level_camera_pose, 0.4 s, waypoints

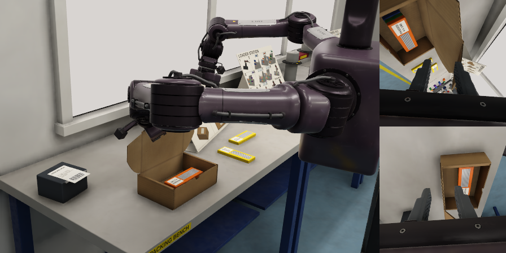R 50 487 1506, -21 95 -25, 80 1 -60, 36. L -91 482 1214, 8 63 78, -57 -61 55, 36. Base. Camera 737, 2 36 93, 100 -4 0
R513622626479595475580501440036 L477621553508563578443439555036 B500500500

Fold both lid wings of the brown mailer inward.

L466625553513586550428473564036
